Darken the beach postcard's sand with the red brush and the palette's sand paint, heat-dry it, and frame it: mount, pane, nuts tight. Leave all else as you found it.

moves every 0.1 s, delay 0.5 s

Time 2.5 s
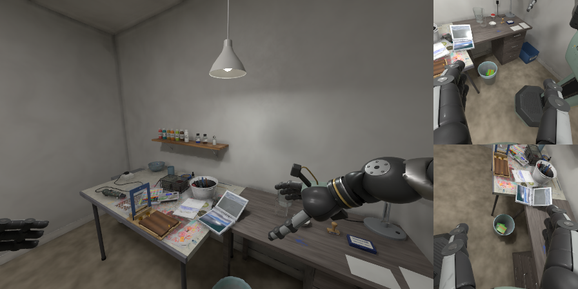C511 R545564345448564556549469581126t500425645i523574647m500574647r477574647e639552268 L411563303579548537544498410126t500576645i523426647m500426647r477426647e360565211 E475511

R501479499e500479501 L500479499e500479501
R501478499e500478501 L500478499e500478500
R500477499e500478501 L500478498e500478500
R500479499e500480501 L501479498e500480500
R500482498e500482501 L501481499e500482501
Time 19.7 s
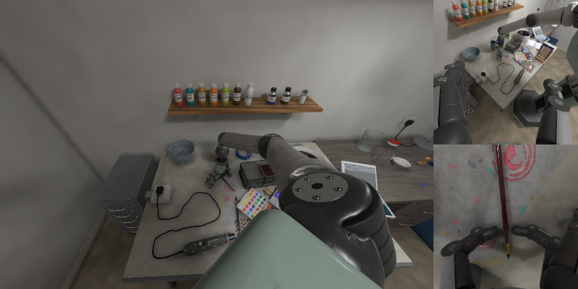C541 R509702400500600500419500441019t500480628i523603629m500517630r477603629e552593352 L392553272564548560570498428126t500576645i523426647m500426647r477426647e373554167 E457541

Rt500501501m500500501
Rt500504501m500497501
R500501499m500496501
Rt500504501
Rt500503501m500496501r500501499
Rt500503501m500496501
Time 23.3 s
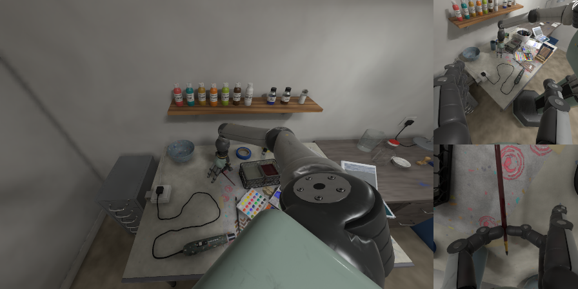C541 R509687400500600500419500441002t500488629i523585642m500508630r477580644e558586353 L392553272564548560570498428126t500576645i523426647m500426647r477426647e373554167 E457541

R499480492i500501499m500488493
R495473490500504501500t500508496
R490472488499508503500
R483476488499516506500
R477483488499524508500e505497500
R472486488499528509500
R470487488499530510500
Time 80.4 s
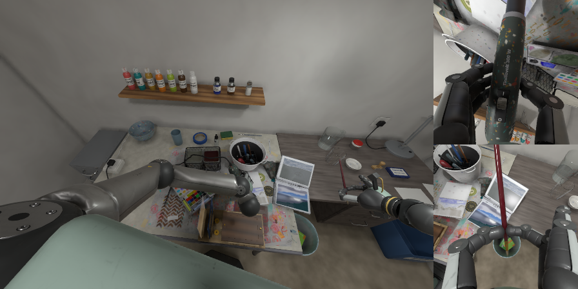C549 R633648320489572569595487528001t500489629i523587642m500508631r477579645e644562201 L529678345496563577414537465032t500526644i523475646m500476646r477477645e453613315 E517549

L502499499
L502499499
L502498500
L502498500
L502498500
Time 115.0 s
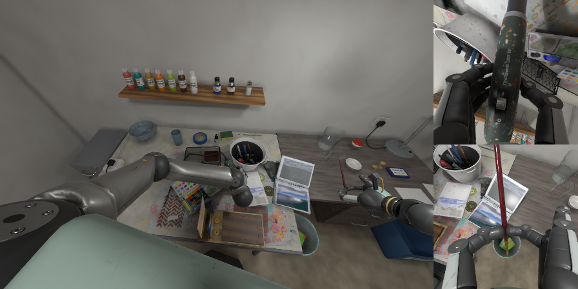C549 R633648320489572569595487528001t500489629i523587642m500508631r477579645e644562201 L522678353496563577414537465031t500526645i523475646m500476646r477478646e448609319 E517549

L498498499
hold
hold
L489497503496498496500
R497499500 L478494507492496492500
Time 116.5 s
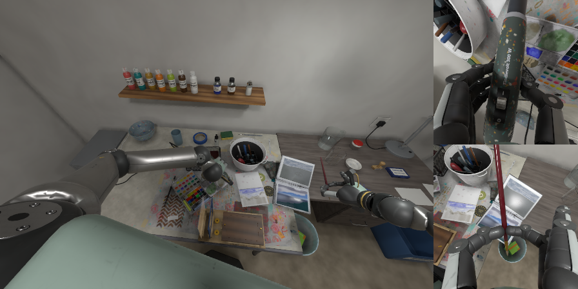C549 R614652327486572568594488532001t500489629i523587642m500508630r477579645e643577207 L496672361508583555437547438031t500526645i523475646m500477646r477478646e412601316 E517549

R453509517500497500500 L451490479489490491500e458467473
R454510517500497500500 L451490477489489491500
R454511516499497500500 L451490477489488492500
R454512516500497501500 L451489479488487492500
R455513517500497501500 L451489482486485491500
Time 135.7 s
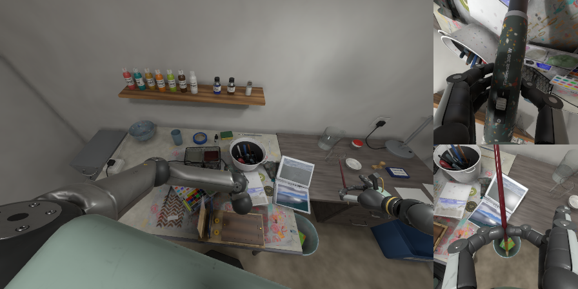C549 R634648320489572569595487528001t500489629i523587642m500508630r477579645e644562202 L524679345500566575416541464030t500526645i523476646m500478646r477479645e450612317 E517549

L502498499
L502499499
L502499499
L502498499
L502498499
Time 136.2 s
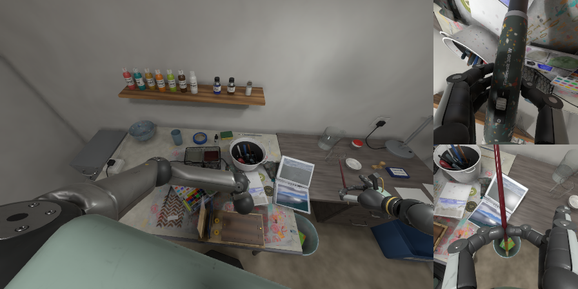C549 R634648320489572569595487528001t500489629i523587642m500508630r477579645e644562202 L526679345500566575416541464030t500526645i523476646m500478646r477479645e451612317 E517549

L502498500
hold
L500499499
hold
hold
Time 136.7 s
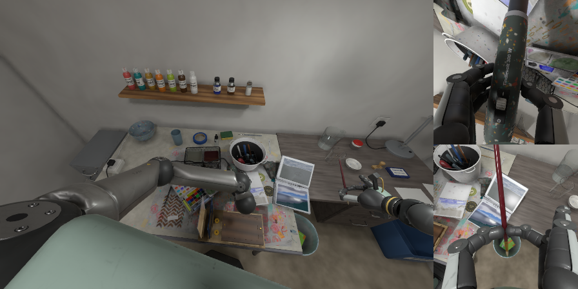C549 R634648320489572569595487528001t500489629i523587642m500508630r477579645e644562202 L527679345500566575416541464030t500526645i523476646m500478646r477479645e452612317 E517549

hold
hold
hold
R498498499 L498498499
R497498499
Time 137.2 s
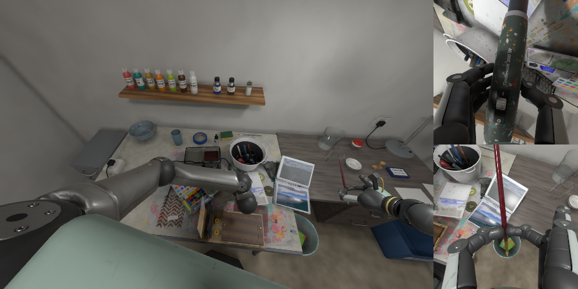C549 R634648320489572569595487528001t500489629i523587642m500508630r477579645e644562202 L528679346500566575416541464030t500526645i523476646m500478646r477479645e453612317 E517549

hold
hold
hold
L500498500
L501498500
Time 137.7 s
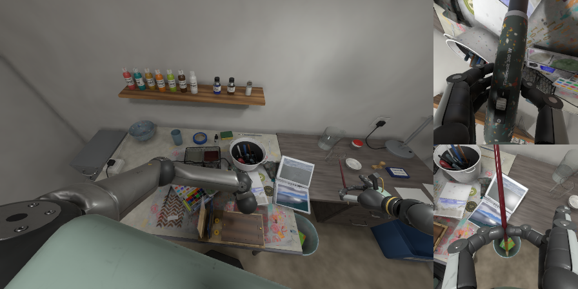C549 R633648320489572569595487528001t500489629i523587642m500508630r477579645e644562202 L528679346500566575416541464030t500526645i523476646m500478646r477479645e453612317 E517549

L502498499
L502499499
L502499499
L502498499
L502498499e509499500
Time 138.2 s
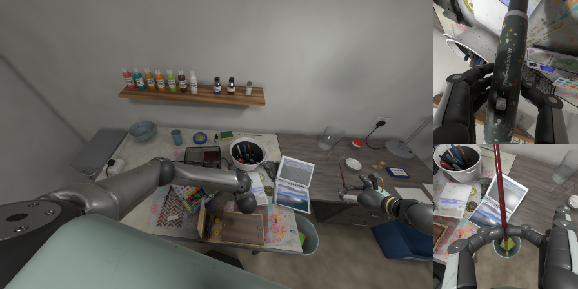C549 R633648320489572569595487528001t500489629i523587642m500508630r477579645e644562202 L528679346500566575416541464030t500526645i523476646m500478646r477479645e453612317 E517549

L502499499e509499500
L502498500
L502498500
L502498499
L502499499
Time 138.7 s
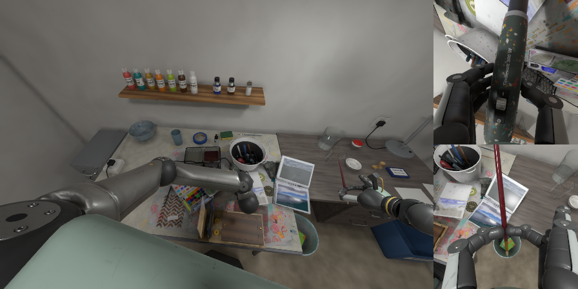C549 R633648320489572569595487528001t500489629i523587642m500508630r477579645e644562202 L530679346500566575416541464030t500526645i523476646m500478646r477479645e456611316 E517549

L502499499
L501498500
L501498500
L502498500
L502498499
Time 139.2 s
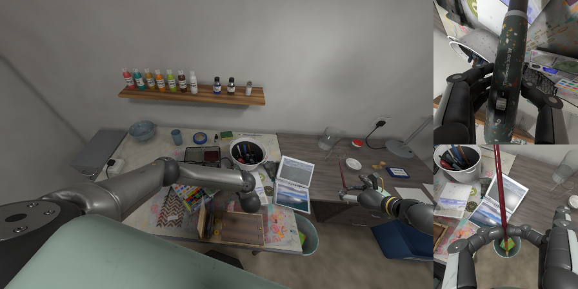C549 R633647320489572569595487528001t500489629i523587642m500508630r477579645e644562202 L532679346500566575416541464030t500526645i523476646m500478646r477479645e458611316 E517549

L502498499
L502499499
L502498499
L502498499
L502499500
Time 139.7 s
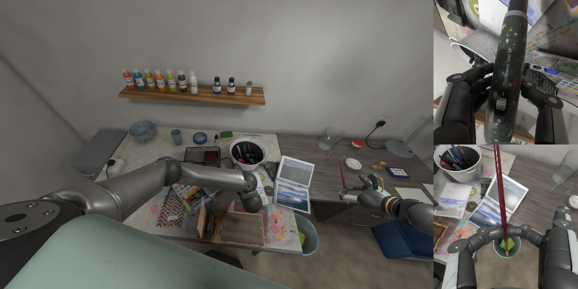C549 R633647320489572569595487528001t500489629i523587642m500508630r477579645e644561202 L533679346500566575416541464030t500526645i523476646m500478646r477479645e459611316 E517549

L502499500
L501498499
L501498499
L502498499
L502498499
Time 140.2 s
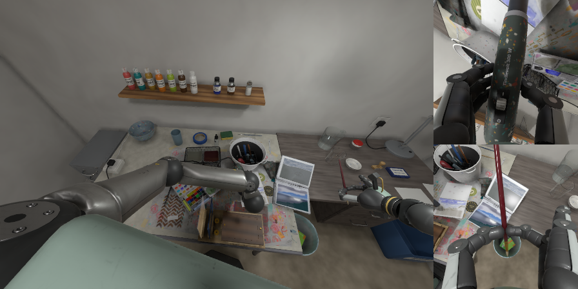C549 R633647320489572569595487528001t500489629i523587642m500508630r477579645e644561202 L535679346500566575416541464030t500526645i523476646m500478646r477479645e461610316 E517549

L502499499
L501499500
L501498500
L501498500
L501499500
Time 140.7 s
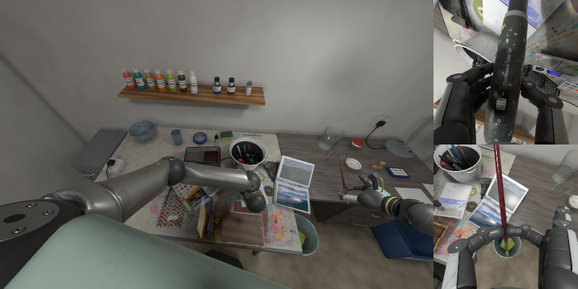C549 R633647320489572569595487528001t500489629i523587642m500508630r477579645e644561202 L536679347500566575416541464030t500526645i523476646m500478646r477479645e462610316 E517549

L500499500
L500498501
L500498501
L500498501
L500498501
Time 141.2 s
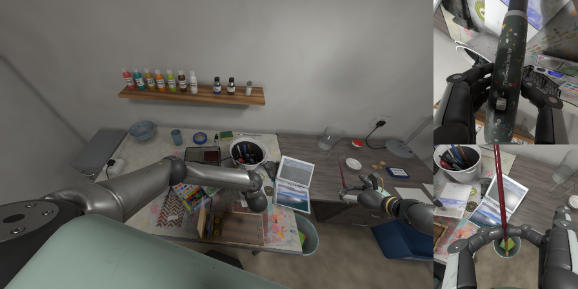C549 R633648320489572569595487528001t500489629i523587642m500508630r477579645e644561202 L538679347500566575416541464030t500526645i523476646m500478646r477479645e463609317 E517549

L500498501
L499499502
L499499502t500490498r500503499
L498498502
L498498501
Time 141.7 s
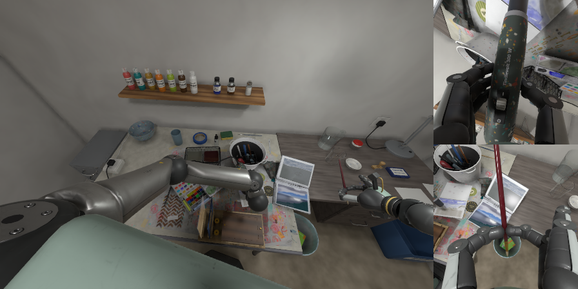C549 R633648320489572569595487528001t500489629i523587642m500508630r477579645e644561202 L538679348500566575416541464030t500526645i523476646m500478646r477479645e464609317 E517549

L498498502
L499499502
L499498502t500492498m500504499r500502499
L499498502i500507498
L498498502t500493498r500501499
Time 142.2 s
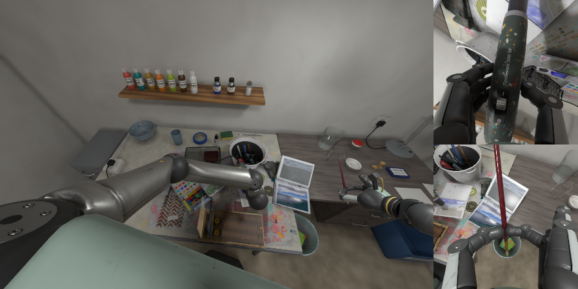C549 R633648320489572569595487528001t500489629i523587642m500508630r477579645e644561202 L539679349500566575416541464030t500526645i523476646m500478646r477479645e464608318 E517549

L498499502r500501500
L498499502
L499498502t500491498
L498498502r500502499
L498498502
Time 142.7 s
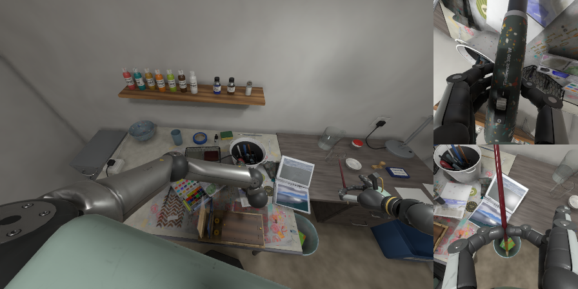C549 R633648320489572569595487528001t500489629i523587642m500508630r477579645e644561202 L538679351500566575416541464030t500526645i523476646m500478646r477480645e464606319 E517549

L498498502
L498498501t500492498
L498499501
L498499501
L497498501
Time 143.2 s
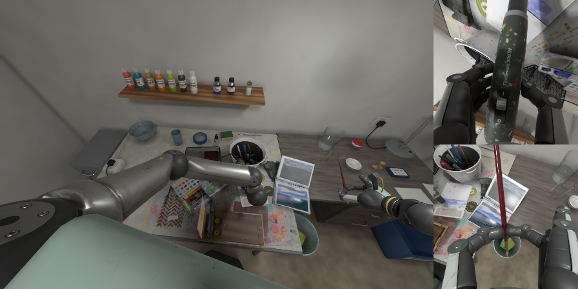C549 R633648320489572569595487528001t500489629i523587642m500508630r477579645e644561202 L538679353500566575416541464030t500526645i523476646m500478646r477479645e464605320 E517549

hold
L497498500
L497498500
L497499500
L497499499
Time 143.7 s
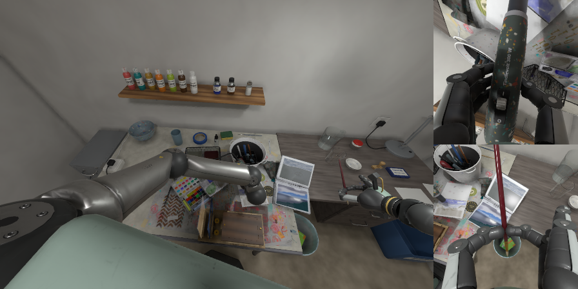C549 R633648320489572569595487528001t500489629i523587642m500508630r477579645e644561202 L538679354500566575416541464030t500526645i523477646m500478646r477480645e464604320 E517549

L496498499
L496498499
L495499499
L495499499
L496499499
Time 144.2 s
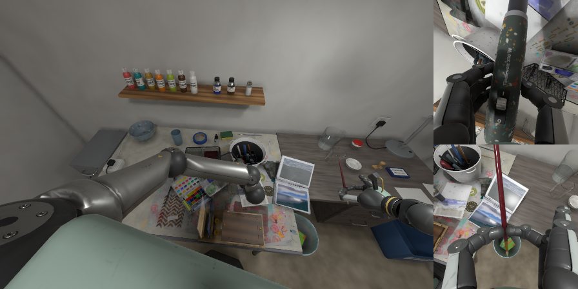C549 R633647320489572569595487528001t500489629i523587642m500508630r477579645e644561201 L537679354500566575416541464030t500526645i523477646m500478646r477480645e463604321 E517549

L496498499
L496498498
L496498498
L496499499
L496499499
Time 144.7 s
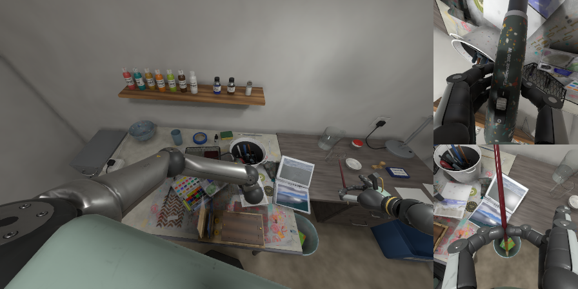C549 R633647320489572569595487528001t500489629i523587642m500508630r477579645e644561201 L535679354500566575416541464030t500526645i523477646m500478646r477480645e461604321 E517549

L497498499
hold
hold
hold
L497499499
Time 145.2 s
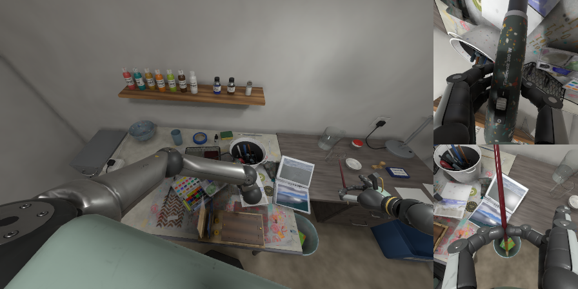C549 R633647320489572569595487528001t500489629i523587642m500508630r477579645e644561202 L534679354500566575416541464030t500526645i523477646m500478646r477480645e460605321 E517549

L496499499
L496498499
L496498499
L496498498
L496499498
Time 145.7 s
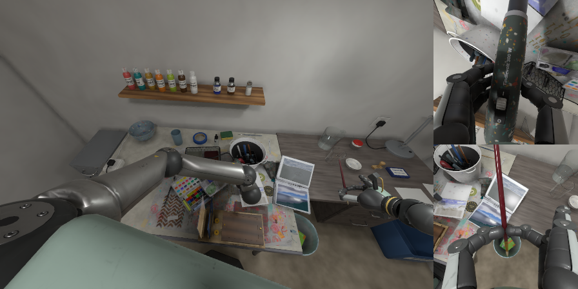C549 R633648320489572569595487528001t500489629i523587642m500508630r477579645e644561202 L533679354500566575416541464030t500526645i523477646m500478646r477480645e459605321 E517549

L496499499
L496498499
L496498499
L495499499r500501500
L495498499
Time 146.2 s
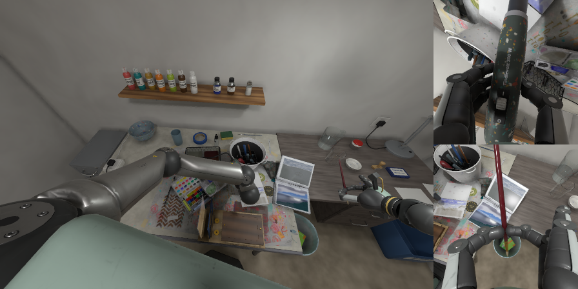C549 R633647320489572569595487528001t500489629i523587642m500508630r477579645e644561201 L531679354500566575416541464030t500526645i523477646m500478646r477480645e458605321 E517549

L496498499
L496499498
L496499498
L496498499
L496498499
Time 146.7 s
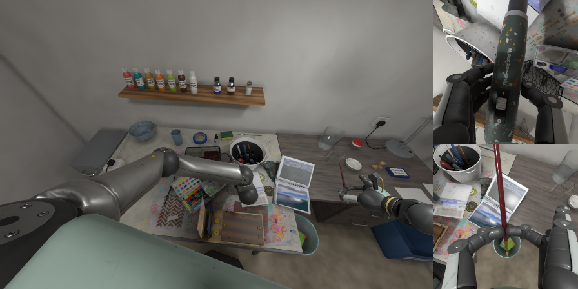C549 R633648320489572569595487528001t500489629i523587642m500508630r477579645e644561202 L530679354500566575416541464030t500526645i523477646m500478646r477479645e456605322 E517549

L496499499
L496499499
L496498499
L495498498
L495499498
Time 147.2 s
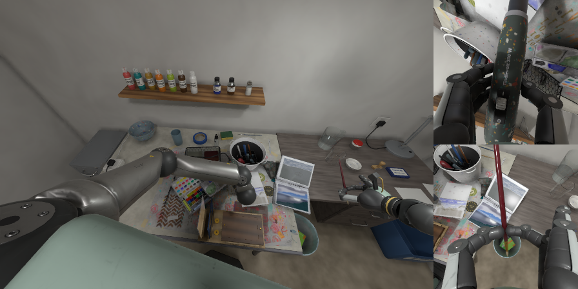C549 R633647320489572569595487528001t500489629i523587642m500508630r477579645e644561202 L528679353500566575416541464030t500526645i523477646m500478646r477479645e455605322 E517549

L496499499
L496499499
L496499499e503498501
L496498499e503498501
L497498499e500499500
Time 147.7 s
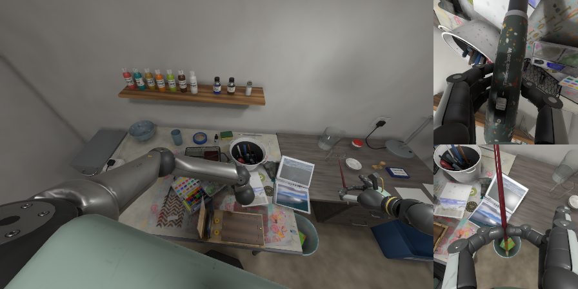C549 R633648320489572569595487528001t500489629i523587642m500508630r477579645e644561201 L526679353500566575416541464030t500526645i523477646m500478646r477479645e453605322 E517549

L496498499r500501500e498500500
L495499498e499499500
L495499498e499499500
L496499499
L496498499
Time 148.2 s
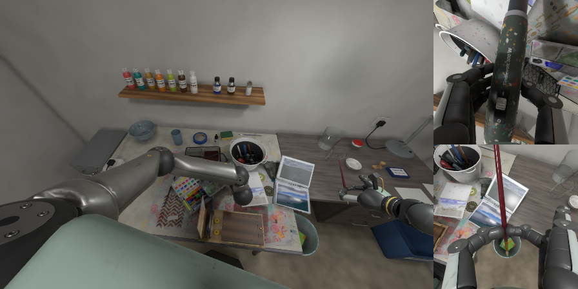C549 R633647320489572569595487528001t500489629i523587642m500508630r477579645e644561201 L525679353500566575416541464030t500526645i523477646m500478646r477479645e452605322 E517549

L496498499
L496499499
L496499499
L496498499
L495498499
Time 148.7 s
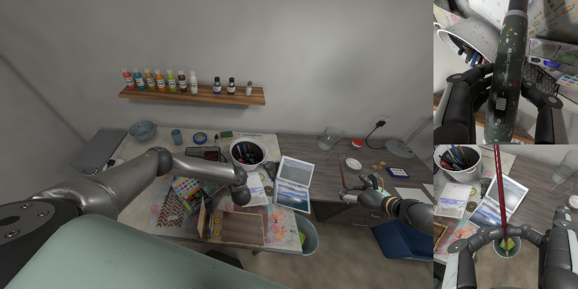C549 R633647320489572569595487528001t500489629i523587642m500508630r477579645e644561202 L523679353500566575416541464030t500526645i523477646m500478646r477479645e451605322 E517549

L496498498
L496499498
L496499499
L496499499
L496498499
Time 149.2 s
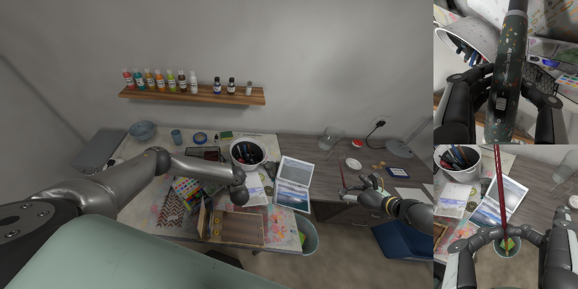C549 R633647320489572569595487528001t500489629i523587642m500508630r477579645e644561202 L522679353500566575416541464030t500526645i523477646m500478646r477479645e450605322 E517549

L496498498
L496499498
L497499498
L498498498
L498498497
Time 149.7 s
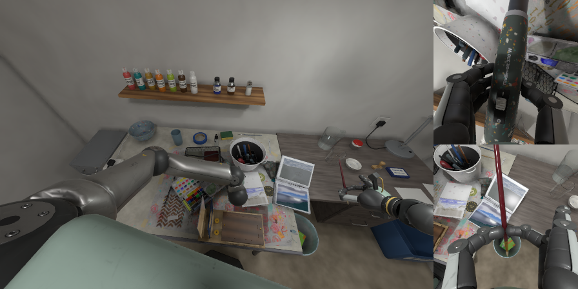C549 R633647320489572569595487528001t500489629i523587642m500508630r477579645e644561202 L520679353500566575416541464030t500526645i523477646m500478646r477479645e448605322 E517549

L497499497
L497499497
L498498497
L498498497
L498499497
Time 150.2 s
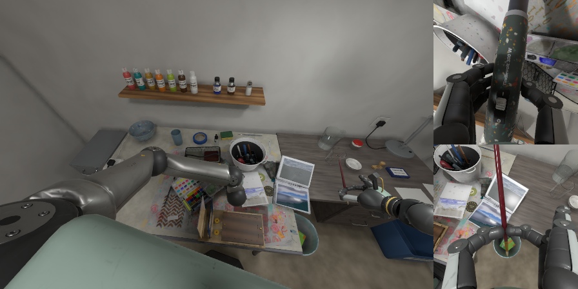C549 R633647320489572569595487528001t500489629i523587642m500508630r477579645e644561201 L519679352500566575416541464030t500526645i523477646m500478646r477479645e447605322 E517549

L498499497
L499498496
L499498496
L499499496
L499499496
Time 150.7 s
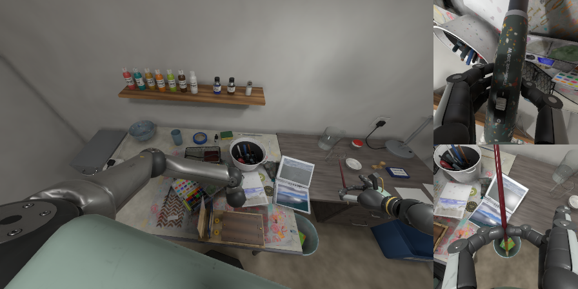C549 R633647320489572569595487528001t500489629i523587642m500508630r477579645e644561202 L518679351500566575416541464030t500526645i523477646m500478646r477479645e446606321 E517549

L499498496
L499498496
L499499496
L499499496
L499498496
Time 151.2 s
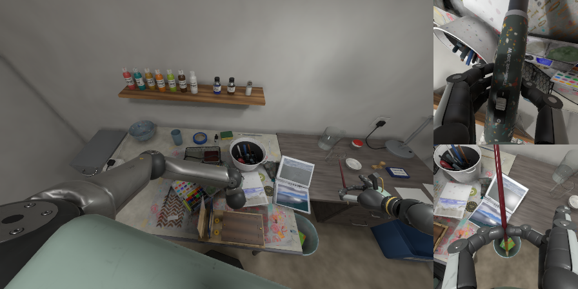C549 R633647320489572569595487528001t500489629i523587642m500508630r477579645e644561202 L518679349500566575416541464030t500526645i523477646m500478646r477479645e446608320 E517549

L499498496
L499499496
L499499496
L499499496
L499499496
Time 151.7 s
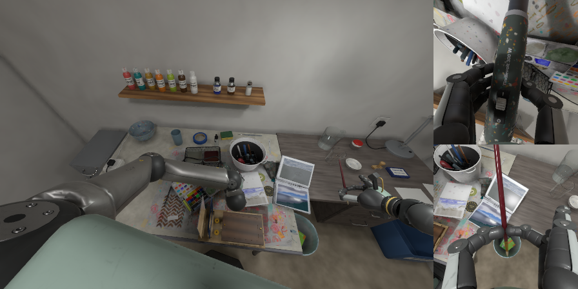C549 R633647320489572569595487528001t500489629i523587642m500508630r477579645e644562202 L518679348500566575416541464030t500526645i523477646m500478646r477479645e445609319 E517549

L499498496
L499498496
L499499497
L499499497
hold
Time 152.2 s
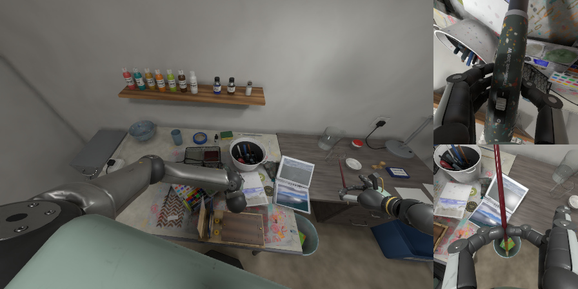C549 R633647320489572569595487528001t500489629i523587642m500508630r477579645e644562202 L519679346500566575416541464030t500526645i523477646m500478646r477479645e445611318 E517549

hold
hold
L500498500
L503498500
L505499500
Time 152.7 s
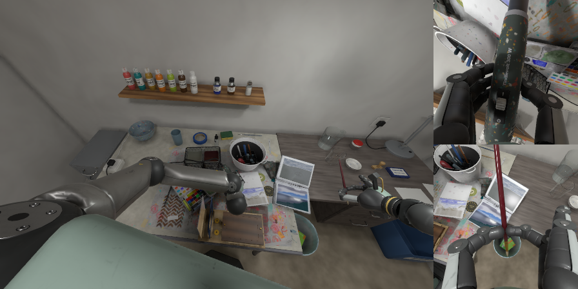C549 R633647320489572569595487528001t500489629i523587642m500508630r477579645e644562202 L519679345500566575416541464030t500526645i523477646m500478646r477479645e445612317 E517549

L506499500
L506499500
L506498500
L506498501
L506498501
L506499500
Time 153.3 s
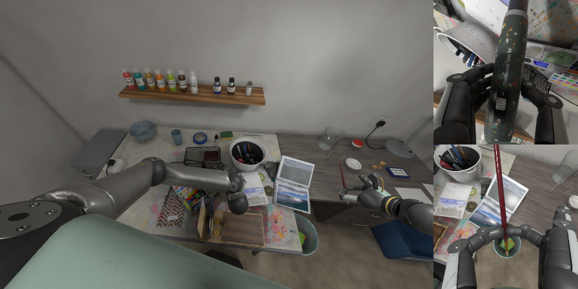C549 R633647320489572569595487528001t500489629i523587642m500508630r477579645e644562202 L520679345500566575416541464030t500526645i523477646m500478646r477479645e446612317 E517549

L506499500
L506499500
L506498500
L506498500
L506499501
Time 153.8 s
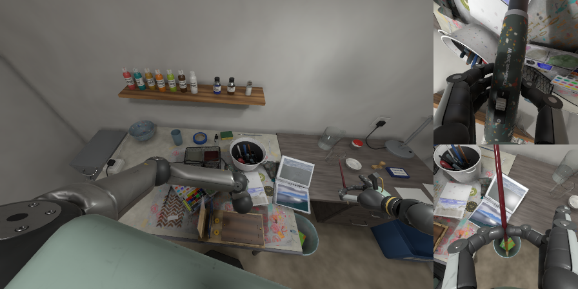C549 R633647320489572569595487528001t500489629i523587642m500508630r477579645e644562202 L525679346500566575416541464030t500526645i523477646m500478646r477479645e450611317 E517549

L506499500
L506498500
L506498501
L506499501
L506499500
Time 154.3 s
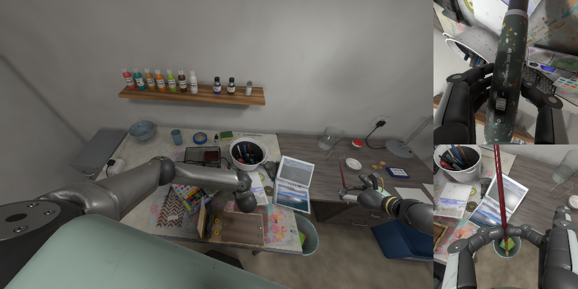C549 R633647320489572569595487528001t500489629i523587642m500508630r477579645e644562202 L529679347500566575416541464030t500526645i523477646m500478646r477479645e454611317 E517549

L506499500
L506498500
L506498500
L506499500
L506499500
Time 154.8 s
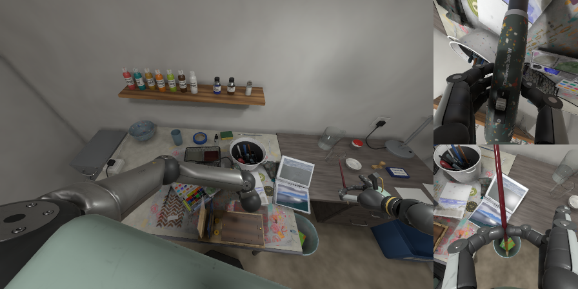C549 R633647320489572569595487528001t500489629i523587642m500508630r477579645e644562202 L533679347500566575416541464030t500526645i523477646m500478646r477479645e458610317 E517549

L506498500
L506498501
L506498501
L506498500
L505499500e512495500
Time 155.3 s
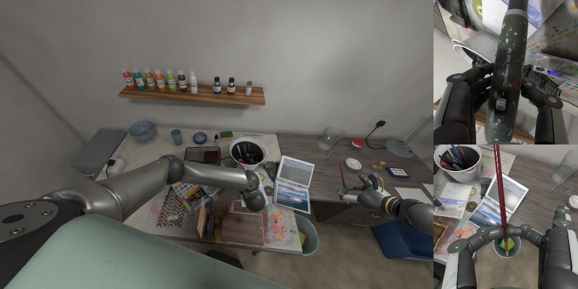C549 R633647320489572569595487528001t500489629i523587642m500508630r477579645e644561202 L536679348500566575416541464030t500526645i523477646m500478646r477479645e461609317 E517549

L506499500
L506498500i500506499m500503499
L506498500
L506498501
L505499502
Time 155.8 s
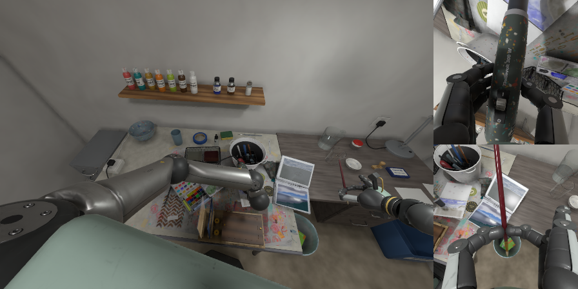C549 R633647320489572569595487528001t500489629i523587642m500508630r477579645e644561202 L540679349500566575416541464030t500526645i523477646m500478646r477479645e466608317 E517549

L503499502
L503498503
L502498504t500493498
L501498504
L500498502
